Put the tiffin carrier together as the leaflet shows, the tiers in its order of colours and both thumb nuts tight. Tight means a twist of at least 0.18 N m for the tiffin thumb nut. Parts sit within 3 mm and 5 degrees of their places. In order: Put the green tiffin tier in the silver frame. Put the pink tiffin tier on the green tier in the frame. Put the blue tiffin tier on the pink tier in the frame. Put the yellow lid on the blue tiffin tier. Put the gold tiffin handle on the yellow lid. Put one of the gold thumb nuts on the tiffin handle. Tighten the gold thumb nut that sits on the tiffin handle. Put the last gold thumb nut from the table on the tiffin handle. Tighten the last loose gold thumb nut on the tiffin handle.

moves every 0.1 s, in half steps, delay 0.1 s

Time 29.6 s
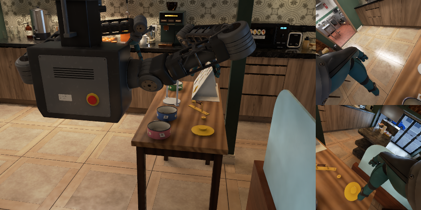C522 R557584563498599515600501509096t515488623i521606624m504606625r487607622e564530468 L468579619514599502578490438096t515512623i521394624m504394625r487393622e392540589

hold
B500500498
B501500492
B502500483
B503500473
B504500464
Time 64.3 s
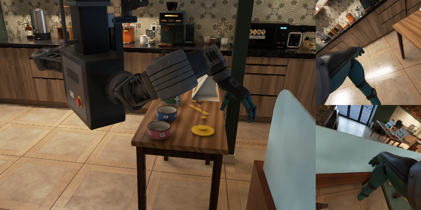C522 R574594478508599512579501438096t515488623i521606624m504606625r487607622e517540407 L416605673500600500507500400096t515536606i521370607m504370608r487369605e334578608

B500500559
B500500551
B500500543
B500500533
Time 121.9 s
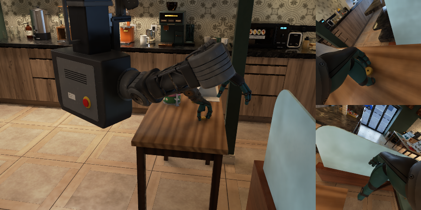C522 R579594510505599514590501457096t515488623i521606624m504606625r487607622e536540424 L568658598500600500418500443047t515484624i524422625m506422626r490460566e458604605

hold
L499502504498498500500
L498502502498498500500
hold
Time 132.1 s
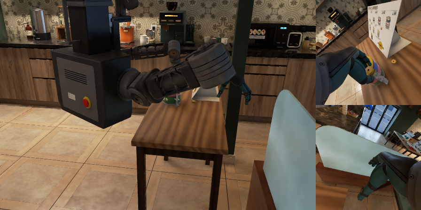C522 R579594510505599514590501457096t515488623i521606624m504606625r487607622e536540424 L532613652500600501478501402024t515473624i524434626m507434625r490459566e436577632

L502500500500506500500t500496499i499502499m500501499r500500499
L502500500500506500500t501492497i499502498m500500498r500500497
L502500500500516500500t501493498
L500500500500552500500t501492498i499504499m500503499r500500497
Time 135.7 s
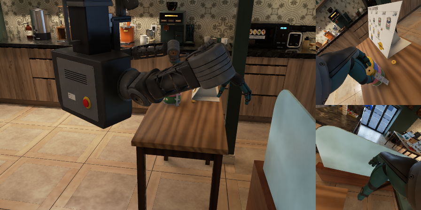C522 R579594510505599514590501457096t515488623i521606624m504606625r487607622e536540424 L532612653500600501479501402033t515477624i523429625m506429625r490460566e436577632

Lt500495500i500505500m501505500
L500504500500502502500t500489500i500511500m501511500
L500508500500504502500i500511500
L500506500500504500500t500498500i500500499m500500499
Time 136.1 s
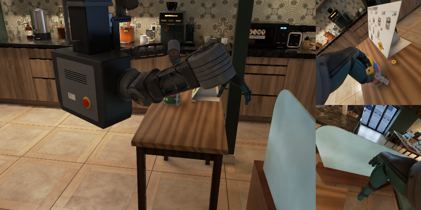C522 R579594510505599514590501457096t515488623i521606624m504606625r487607622e536540424 L533613652499600501477501403021t515472625i524436626m507436626r490460566e436577632

L498506500500504500500t501494498i499499499m499499498r500500498
L498506500500508500500t501489496i499501498m499501498r500500497
L500502502500516500500t501490497
L500500502498550500500t500491498i500505499m500504499r500500497e456504521
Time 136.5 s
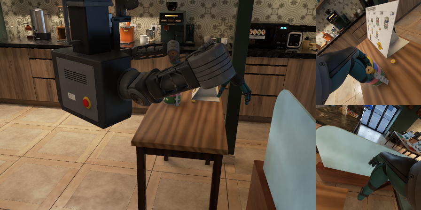C522 R579594510505599514590501457096t515488623i521606624m504606625r487607622e536540424 L533613652500600501471501404021t516471624i523434624m506435624r490460563e434577633

L500500502498588500500r500500497
L498500500500608500500
L498500500500612500500r500500497e442512522
L498500500498606500500e460506514
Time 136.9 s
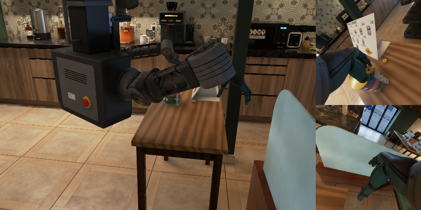C522 R579594510505599514590501457096t515488623i521606624m504606625r487607622e536540424 L532613652499600501424500434020t516470624i524435625m506436624r490460560e422580638

L498500500498602498500i499505499m500504499r500499497
L500500498498598498500
L500500500498596500500
L502500500498596500500m500505499r500499499
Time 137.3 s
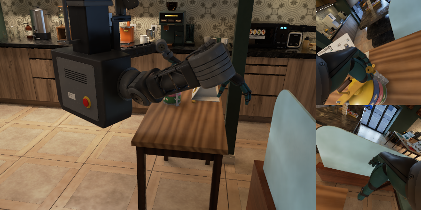C522 R579594510505599514590501457096t515488623i521606624m504606625r487607622e536540424 L532613652500600501400500499020t516470624i524434625m506435625r490459557e423582638

L502500498498592500500
L500502498500588500500
L500502498500572500500r500499499
L500502498500540500500
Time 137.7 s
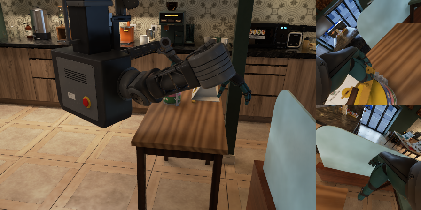C522 R579594510505599514590501457096t515488623i521606624m504606625r487607622e536540424 L532613653500600500418500558020t515471624i524435625m506436625r490458556e438580631

hold
L498500498502502500500t500490497i499503499
hold
Lt500492498m500503499
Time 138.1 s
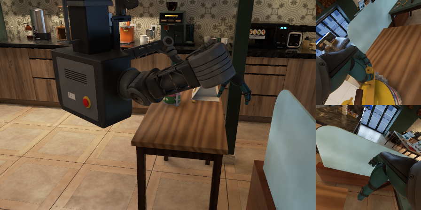C522 R579594510505599514590501457096t515488623i521606624m504606625r487607622e536540424 L532613652500600499426501567020t515471624i523436625m506436625r490457556e440579630

L498498498500494500500t500497500i500501500m500501500
L498494498500484500500t500501500i500499500m500499500
L498494500502456500500t501503500i500497500m500497500e442512532
L498496502502424500500t501504500i500495500m500495500
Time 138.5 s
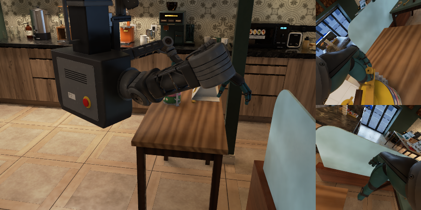C522 R579594510505599514590501457096t515488623i521606624m504606625r487607622e536540424 L532612652500600499421501561023t514473624i523435625m506435625r490457556e435581633

L496500501502408500500m500496500
L498500500500406498500e430494530
L500500498500406498500
L500500500500406498500t500501500m500499500r500501502e471486510
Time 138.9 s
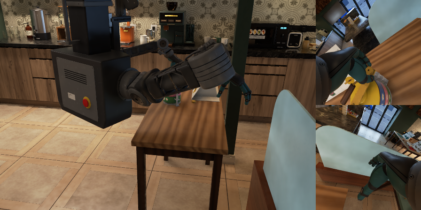C522 R579594510505599514590501457096t515488623i521606624m504606625r487607622e536540424 L532612652500600501400500503030t515476624i523431625m506431625r490457556e421580639

L500500498500404498500i500499500r500502506
L502500498498398500500m501499500r500503507
L502498498500390500500r500502506
L504498501500386500500r500501505
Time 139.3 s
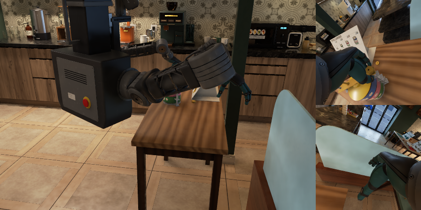C522 R579594510505599514590501457096t515488623i521606624m504606625r487607622e536540424 L532612652500600500421500439032t515477624i523430625m506430625r490460562e424577638

L504498501502384500500m500499500r500500503
L502498502502410500500e571486466
L500498500502454500500
Lr500500501
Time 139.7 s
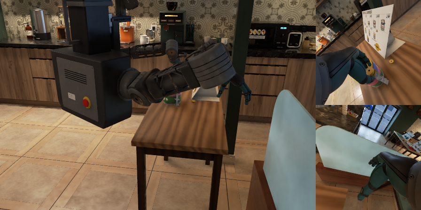C522 R579594510505599514590501457096t515488623i521606624m504606625r487607622e536540424 L533612652500600501477501403033t515477624i523430625m506429625r490460565e436575632

hold
hold
hold
L500502500t500499500m500501500
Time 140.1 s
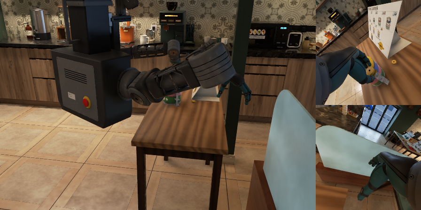C522 R579594510505599514590501457096t515488623i521606624m504606625r487607622e536540424 L532612652500600501479501402033t515477624i523430625m506429625r490460566e436575632

L500504500t500489500i500510500m500512500
L502508500500504500500
Lt500498500i500505501m500504500
L500504500500506500500t501496498i500499499r500500499
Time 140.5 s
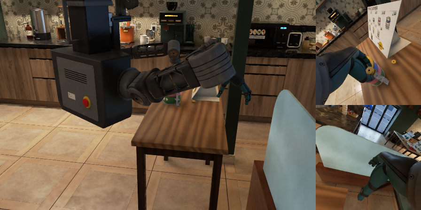C522 R579594510505599514590501457096t515488623i521606624m504606625r487607622e536540424 L533613652500600501477501403021t514473625i524436626m506437626r490460566e436575633

L500504498498508500500t502490497i500499499m500499498r500500497
L500504498498516500500t502488496i499502498m500502498
L500502498500550500500t502490497r500500497
L500502500500588500500t501490498i499505499m500505499r500500497e436508531
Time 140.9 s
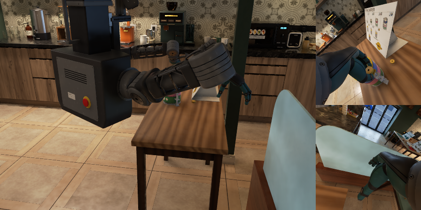C522 R579594510505599514590501457096t515488623i521606624m504606625r487607622e536540424 L533613652500600500462500407021t515470623i523434625m506435625r490460563e432576634

L498502500500608500500r500500497
L498502500498610500500r500500497
L500502500498604500500i500505499r500500497e458508513
L500502500498598500500
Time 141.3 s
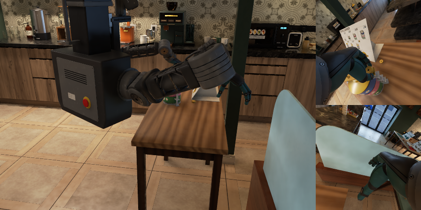C522 R579594510505599514590501457096t515488623i521606624m504606625r487607622e536540424 L532613652500600500409500457020t516470624i523434625m506435625r490460559e420579639

L498502500500594500500r500499498
L500502500498594500500
L500502500498596500500
L502502498498592500500t499491498m500505498r500499499
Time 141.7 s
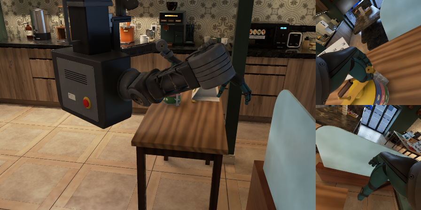C522 R579594510505599514590501457096t515488623i521606624m504606625r487607622e536540424 L532613653500600500401500513020t516470624i524434625m506435625r490459558e425581637

L502502498500586500500
L502502498500574500500
L500500498500546500500t500490497r500499499
hold
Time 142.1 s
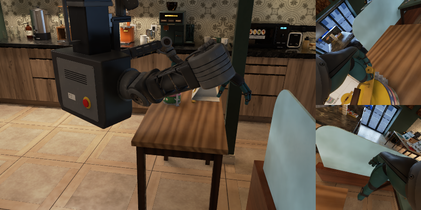C522 R579594510506599514590501457096t515488623i521606624m504606625r487607622e536540424 L532613653500600499424501565020t515471624i524435625m506436625r490458557e439579630

L500502498502502500500
hold
L500500498t500491498m500503499
L498498498500496500500t500496499i500501500m500501500
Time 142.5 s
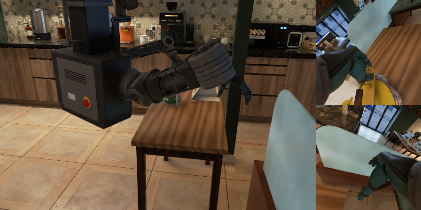C522 R579594510505599514590501457096t515488623i521606624m504606625r487607622e536540424 L532613653500600499425501566020t515471624i524435625m506436625r490457556e440579630

L498492500500488500500t500501500i500499500m500499500
L498492500502462500500t500502500i500497500m500497500e450506530
L500494502502430500500t501504500i500495500m500496500e421508542
L498500502502410500500t501503500m500496500
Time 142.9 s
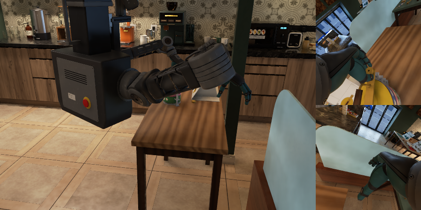C522 R579594510505599514590501457096t515488623i521606624m504606625r487607622e536540424 L532612653500600500411500545026t515474624i524433625m506433625r490457556e431580635

L498502500500406500500t500503500i500498500m500497500r500501502
L499500496500406498500t500502500i500499500m500498500r500501505
L498500498500406498500r500502506e473498511
L500498498500404498500r500502506e496506501
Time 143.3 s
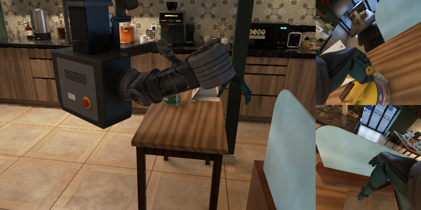C522 R579594510505599514590501457096t515488623i521606624m504606625r487607622e536540424 L532612652500600501402500482032t515477624i524430625m506430625r490459560e420579639

L502500500498400500500i500499500r500501505
L504500501500392500500
L502500502500386500500r500500502
L502500500502382500500r500500501
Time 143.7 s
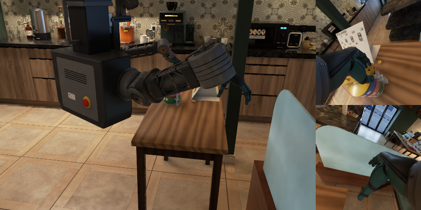C522 R579594510505599514590501457096t515488623i521606624m504606625r487607622e536540424 L532612652500600500432500427032t515477624i524429625m506430625r490460565e427579637

L502498500502402500500e571484464
L500500500502446500500
L498500502
L498500502500498502500
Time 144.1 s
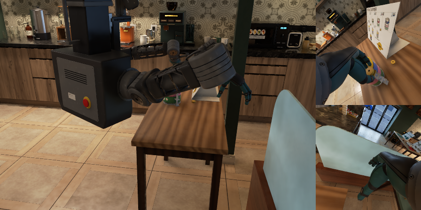C522 R579594510505599514590501457096t515488623i521606624m504606625r487607622e536540424 L532612653500600501479501402032t515477624i524429625m506430625r490460566e436577632

hold
hold
L500506498t500495500i500504500m500504500
L500510498500504500500t500489500i500511500m500511500
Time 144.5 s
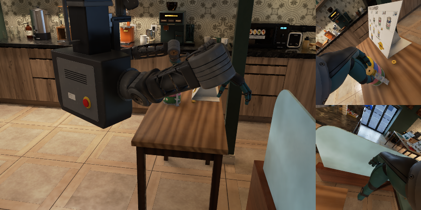C522 R579594510505599514590501457096t515488623i521606624m504606625r487607622e536540424 L532612652500600500479500402032t515477624i524429625m506430625r490460566e436577632

L500508498500506500500
L500502502500506500500t500497499i499500500m500501499
L500502500500506500500t501493497i499500499m500500498r500499498
L500502500500516500500t501488496i499501498m500501498r500500497
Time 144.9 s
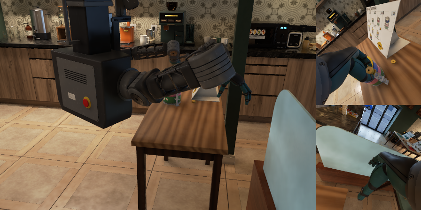C522 R579594510505599514590501457096t515488623i521606624m504606625r487607622e536540424 L533613652500600500475500403022t515472624i524434625m506435625r490460565e435577633

L500500502500550500500t501489497
L500500502500588500500i499505499m500505499r500500497e436508531
L498500502500608500500r500500497
L498500502498612500500m500504499
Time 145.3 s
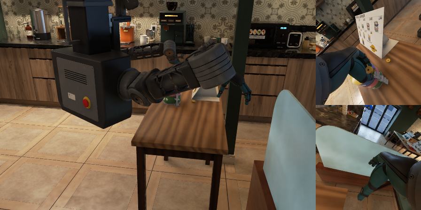C522 R579594510505599514590501457096t515488623i521606624m504606625r487607622e536540424 L532613652499600501431500427021t516471624i523434625m506436625r490459561e425579637

L498500500498606500500t499490498r500500497e460510514
L498500500498600498500
L500500500498598498500
L500500502498598500500m500505498r500499498
